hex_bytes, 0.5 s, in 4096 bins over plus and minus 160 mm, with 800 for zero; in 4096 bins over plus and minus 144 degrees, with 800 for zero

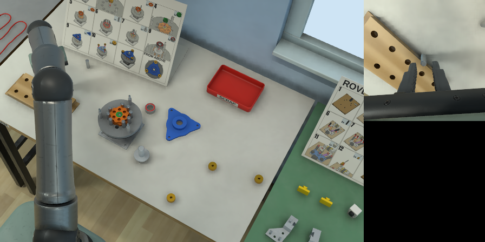R -377 1413 1013, 0 100 1, 94 0 34, 26. Base. Camera 2303, 3 86 52, 100 -3 0

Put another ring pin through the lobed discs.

7F37F393A800800800C47800800800
